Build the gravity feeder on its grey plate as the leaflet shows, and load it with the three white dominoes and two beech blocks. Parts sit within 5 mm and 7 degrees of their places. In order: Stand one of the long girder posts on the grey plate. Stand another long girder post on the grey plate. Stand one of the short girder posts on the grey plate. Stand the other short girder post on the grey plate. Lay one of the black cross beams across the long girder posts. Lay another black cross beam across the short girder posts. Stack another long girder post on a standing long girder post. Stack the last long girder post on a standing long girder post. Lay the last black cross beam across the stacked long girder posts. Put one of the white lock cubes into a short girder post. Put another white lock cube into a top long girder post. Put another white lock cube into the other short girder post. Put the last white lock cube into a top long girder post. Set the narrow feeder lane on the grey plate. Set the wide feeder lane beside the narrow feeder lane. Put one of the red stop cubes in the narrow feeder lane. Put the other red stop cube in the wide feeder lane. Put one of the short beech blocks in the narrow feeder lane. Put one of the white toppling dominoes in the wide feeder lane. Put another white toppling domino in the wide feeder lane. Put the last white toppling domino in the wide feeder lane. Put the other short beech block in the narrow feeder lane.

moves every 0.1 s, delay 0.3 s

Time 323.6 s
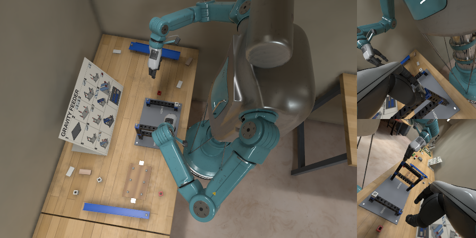C569 R481757410500600500468500405022t515522625i515573625m506543574e541724477 L501765340499600497485497401007t515469624i515439625m507456563e531721258

L500505500
L500504500
hold
hold
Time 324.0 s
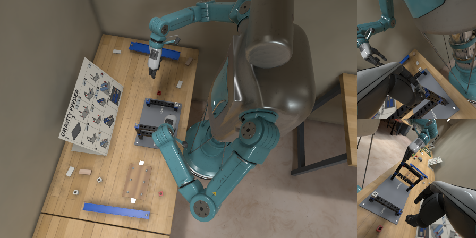C569 R481757410500600500468500405022t515522625i515573625m506543574e541724477 L501768340499600497485497401007t515469624i515439625m507456563e531721258

hold
Lt501496499i501504499m500499500
Lt501500500i500501500m501500500
Lt500501500i500499500m500501500
Lt500501500i500498500m500501500
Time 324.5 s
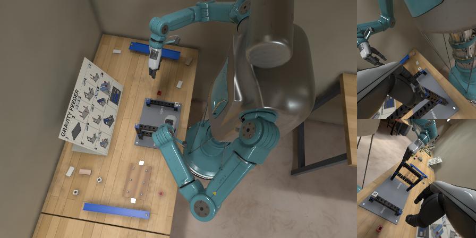C569 R481757410500600500468500405022t515522625i515573625m506543574e541724477 L501768340499600497485497401007t515470624i515439625m507456563e532722258

Lt500502500i500498500
Lt500503500i500497500
Lt500508500i500491500m500500502
Lt500506500m500500506
Lm499500508
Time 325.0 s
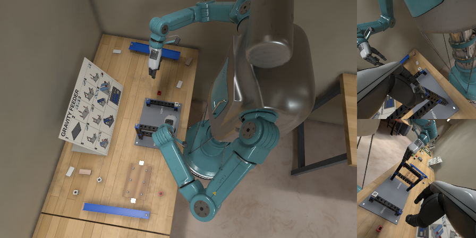C569 R481757410500600500468500405022t515522625i515573625m506543574e541724477 L501768340499600497485497401010t515472624i516437626m507457563e532722258

hold
Lm500500505
Lm500500502
L500498500m500500502
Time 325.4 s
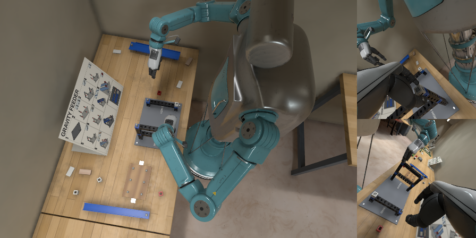C569 R481757410500600500468500405022t515522625i515573625m506543574e541724477 L501768340499600497485497401021t515478624i516428626m507457568e532722258

L500494500m500500502
L500487500
L500481499
L497481493500497500500
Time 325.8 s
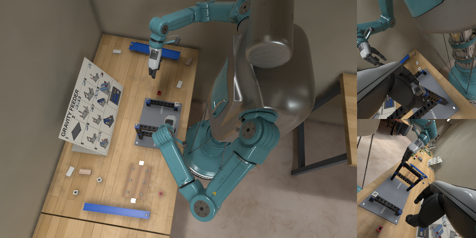C569 R481757410500600500468500405022t515522625i515573625m506543574e541724477 L501768340499600497485497401021t515479624i516428626m506457573e531722258

L493487484501492500500
L489492476501488500500
L488496472501485500500
L487499470501484500500
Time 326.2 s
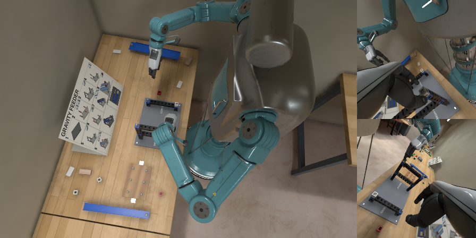C569 R481757410500600500468500405022t515522625i515573625m506543574e541724477 L501761339499600497487497401021t515479624i516428626m506457574e531719257

L487500469501484500500
L487500468501484500500
L488499468501484501500
L488500468501485501500
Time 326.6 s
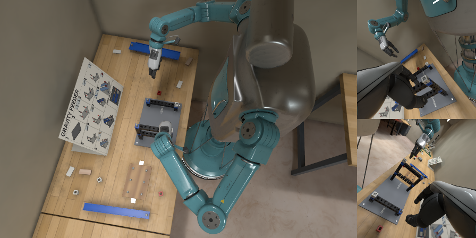C569 R481757410500600500468500405022t515522625i515573625m506543574e541724477 L495759329500600499507499400021t515479624i516428626m506457574e537713249

L489502469501485500500
L489503469500484500500
L490504470500484500500
L489504470500484500500
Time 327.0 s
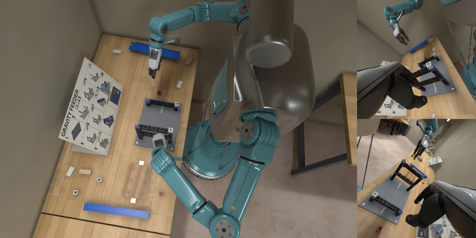C569 R481757410500600500468500405022t515522625i515573625m506543574e541724477 L490759315499600500529500404021t515479624i516428626m506457574e544705242

L489504470500484500500
L489503470499484500500
L488503471499484500500
L487503471500485501500
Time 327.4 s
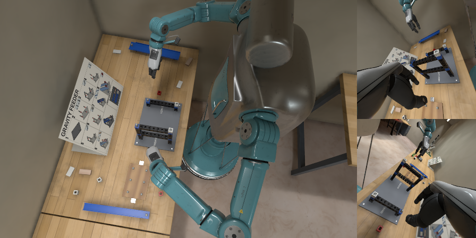C569 R481757410500600500468500405022t515522625i515573625m506543574e541724477 L485761303500600501551501414021t515479624i516428626m506457574e550698238

L488504470500485500500
L489504469500484500500
L489505471500484500500
L488505471499484500500
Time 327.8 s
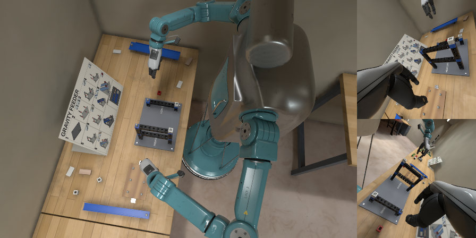C569 R481757410500600500468500405022t515522625i515573625m506543574e541724477 L479762291499600500569501428021t515479624i516428626m506457574e552693236

L488504470499484500500
L489503472500486501500
L492502479500489501500
L496501488500493500500
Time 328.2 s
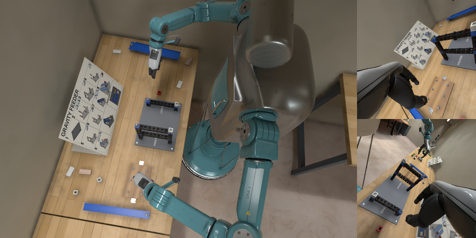C569 R481757410500600500468500405022t515522625i515573625m506543574e541724477 L474764279500600500584500445021t515479624i516428626m506457574e553690235

L499500495
hold
hold
L500500500 B500501499
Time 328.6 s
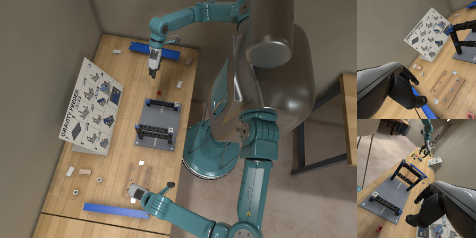C569 R481757410500600500468500405022t515522625i515573625m506543574e541724477 L470765270499600500592501460021t515479624i516428626m506457574e554690235

B499505493
B498514481
B497524468
B495534455
B494542445
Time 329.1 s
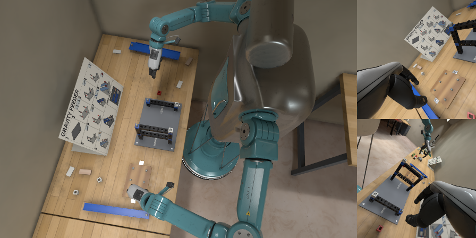C569 R482757410500600500467500406022t515522625i515573625m506543574e542724476 L469764270500600500591500459021t515479624i516428626m506457574e553690234

B495548436
B495552430
B494554427
B494555427
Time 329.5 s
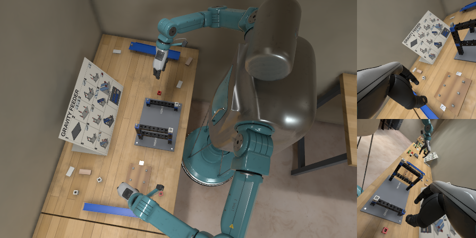C569 R489757409500600500455500411022t515522625i515573625m506543574e557724467 L458765271500600500585500448021t515479624i516428626m506457574e537690225

B495553428
B495550432
B495545439
B495538448
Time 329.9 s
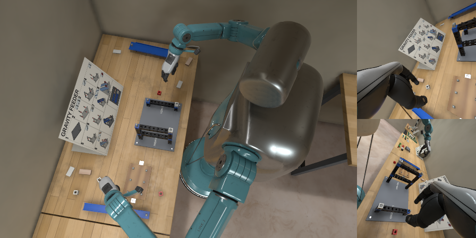C569 R500757404500600500437500423022t515522625i515573625m506543574e579724446 L440765276500600500572500431021t515479624i516428626m506457574e506690215

B496530459
B497521472
B499511485
hold
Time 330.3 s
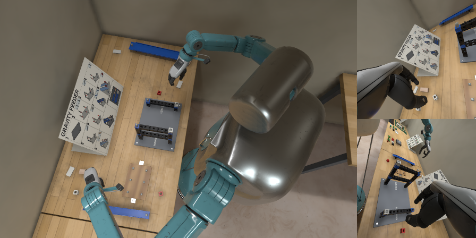C569 R508757398500600500423500436022t515522625i515573625m506543574e593724425 L425765284500600500558500418021t515479624i516428626m506457574e479690211

hold
hold
hold
R499500499
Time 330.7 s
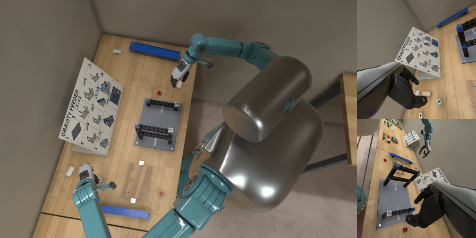C569 R510757397500600500420500440022t515522625i515573625m506543574e597724418 L421765287500600501553501415021t515479624i516428626m506457574e470690212

hold
hold
hold
hold
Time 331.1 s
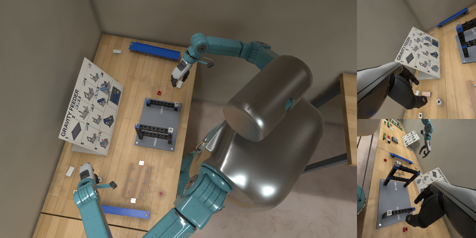C569 R510757397500600500420500440022t515522625i515573625m506543574e597724419 L421765287500600501553501415021t515479624i516428626m506457574e471690212

R500503500 L500503500
R500509500e500508501 L500509500e500509500
R500518500e500517502 L500518500e499517500
R500525500e500522503 L500525501e498522501
R499526500e500523502 L499526501e498522501
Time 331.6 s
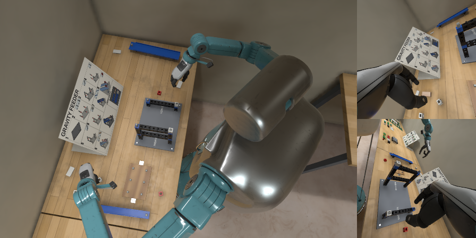C569 R510757397500600500420500440022t515522625i515573625m506543574e597724418 L421765287500600500553501415021t515479624i516428626m506457574e471690212

R500524500e500522502 L500523500e498520501
R500519500e500520503 L500519500e498515500
R500511500e499516505 L500511500e498509500
hold
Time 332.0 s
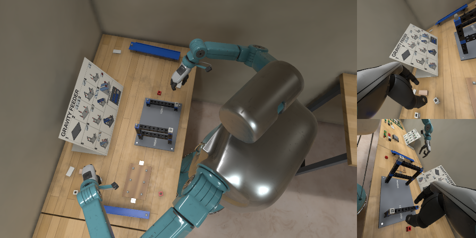C569 R510767397500600500420500440022t515522625i515573625m506543574e597732419 L421774288500600500553500415021t515479624i516428626m506457574e470698212

hold
R501499500
hold
hold
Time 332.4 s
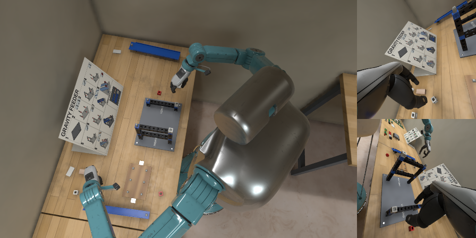C569 R510772397500600500420500440022t515522625i515573625m506543574e597739421 L421780288500600500553500415021t515479624i516428626m506457574e469702212

L498509500
L496519500
L494530500
L491536500
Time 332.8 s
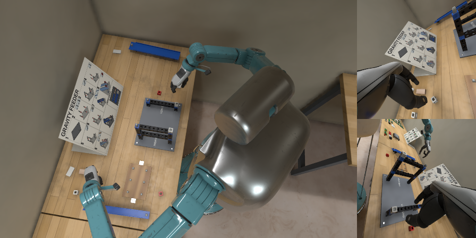C569 R510772397500600500420500440022t515522625i515573625m506543574e597739421 L421780288500600500553501415021t515479624i516428626m506457574e469702212

L489539501
L488538502
L489539502
L491539502
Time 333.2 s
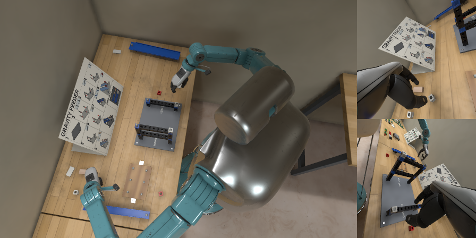C569 R510772397500600500420500440022t515522625i515573625m506543574e597739421 L418791288500600501553500415021t515479624i516428626m506457574e470713214

L493533502
L495524501499501500500
L496513500
L498506499
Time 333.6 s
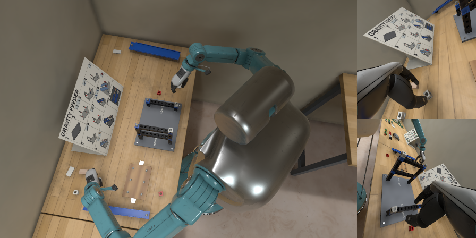C569 R510772397500600500420500440022t515522625i515573625m506543574e597739421 L414807289500600501553500415022t515479624i516428626m506457574e470727222

hold
hold
hold
L499502500
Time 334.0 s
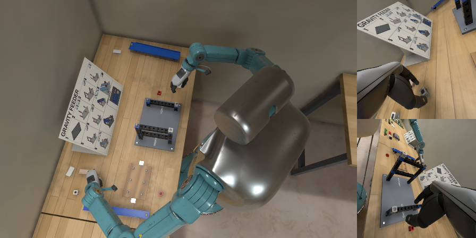C569 R510772397500600500420500440022t515522625i515573625m506543574e597739421 L412814289500600500552500415022t515479624i516428626m506457574e470733226

L499506501t500499500i500501500
L499510501501501501500
L499512502
L499511501500501500500t500496499i500505499m500499499
L499509501500501500500t500498500i500502500m500499500
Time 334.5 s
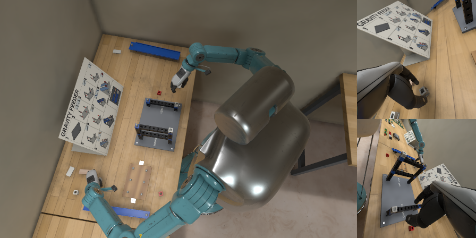C569 R510772397500600500420500440022t515522625i515573625m506543574e597739421 L412815289500600500552500415021t515479624i516428626m506457574e471733227

L500506500t500497499i500504499m500500499
L500504499t500500501i500499500m500500501
Li499499500
hold
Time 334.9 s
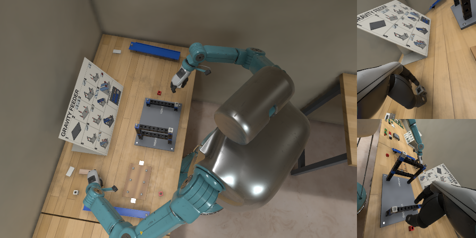C569 R510772397500600500420500440022t515522625i515573625m506543574e597739421 L412819289500600501551501414017t515476624i516431625m506456574e471737229

hold
Lt500494500i500505500
Lt500493499
Li500505500
Lt499495500i500505500
